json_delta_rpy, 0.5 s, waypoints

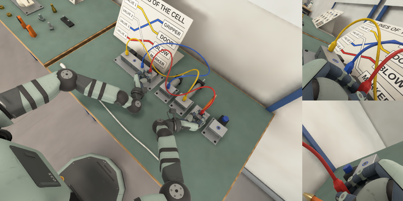R 686 -244 60, 99 3 -10, 3 -100 0, 9, tips 19 29 104, 17 51 106, 7 50 105, -8 36 47. L 684 79 61, 99 -9 -11, -9 -99 -4, 6, tips 15 -32 103, 15 -50 105, 6 -51 106, -8 -36 47. Base. Camera 292 -237 738, 37 26 -89, 68 -73 7

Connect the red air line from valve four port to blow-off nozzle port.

{"right": {"position": {"x": -0.4, "y": 3.7, "z": -15.2}, "rotation": {"roll": 0.2, "pitch": 1.3, "yaw": 0.7}, "grip": 0.00, "thumb": {"thumb_x": -0.7, "thumb_y": 33.3, "thumb_z": -18.9}, "index": {"index_x": -0.8, "index_y": -21.7, "index_z": -9.5}, "middle": {"middle_x": -3.3, "middle_y": -19.1, "middle_z": -10.0}, "ring": {"ring_x": 0.0, "ring_y": 0.0, "ring_z": -0.1}}, "left": {"position": {"x": 1.7, "y": -3.2, "z": -9.4}, "rotation": {"roll": -0.1, "pitch": 1.0, "yaw": -0.6}, "grip": 0.00, "thumb": {"thumb_x": 2.3, "thumb_y": -30.2, "thumb_z": -17.8}, "index": {"index_x": 1.5, "index_y": 18.6, "index_z": -8.2}, "middle": {"middle_x": -1.7, "middle_y": 18.7, "middle_z": -11.3}, "ring": {"ring_x": 0.0, "ring_y": 0.2, "ring_z": 0.2}}, "base": {"forward": -0.1, "left": 0.0, "turn_left": 0.0}}
